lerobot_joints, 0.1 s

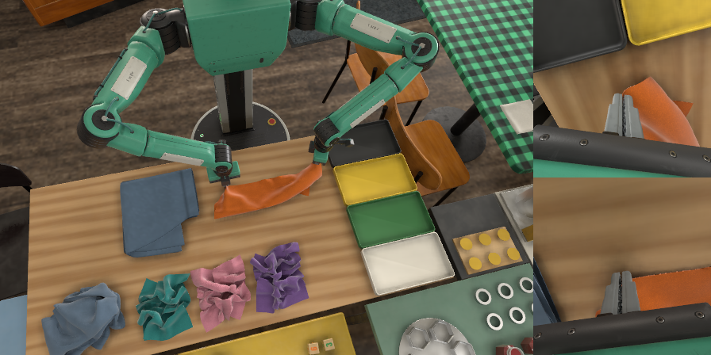R joints 98 33 -127 115 -98 57 -98, 480 -146 28, 0 0 -100, 0 100 0, 2. L joints 100 45 -125 118 -97 62 138, 483 213 57, 0 0 -100, 90 -43 0, 2. Torso joints 644. Base. Camera 1034 -170 1293, -39 13 -91, 25 97 3
{"right_j1.pos": 97.9, "right_j2.pos": 32.6, "right_j3.pos": -127.1, "right_j4.pos": 114.6, "right_j5.pos": -98.4, "right_j6.pos": 57.2, "right_j7.pos": -97.5, "right_grip.pos": 2, "left_j1.pos": 99.6, "left_j2.pos": 44.6, "left_j3.pos": -124.6, "left_j4.pos": 117.8, "left_j5.pos": -97.5, "left_j6.pos": 62.2, "left_j7.pos": 137.8, "left_grip.pos": 2, "t1.pos": 643.9, "forward.pos": 0.0, "left.pos": 0.0, "turn_left.pos": 0.0}

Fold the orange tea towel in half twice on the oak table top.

{"right_j1.pos": 97.2, "right_j2.pos": 32.4, "right_j3.pos": -127.3, "right_j4.pos": 114.2, "right_j5.pos": -99.0, "right_j6.pos": 56.9, "right_j7.pos": -97.3, "right_grip.pos": 0, "left_j1.pos": 99.6, "left_j2.pos": 44.5, "left_j3.pos": -124.6, "left_j4.pos": 117.7, "left_j5.pos": -97.5, "left_j6.pos": 62.2, "left_j7.pos": 137.8, "left_grip.pos": 2, "t1.pos": 643.9, "forward.pos": -0.2, "left.pos": 0.0, "turn_left.pos": 0.0}
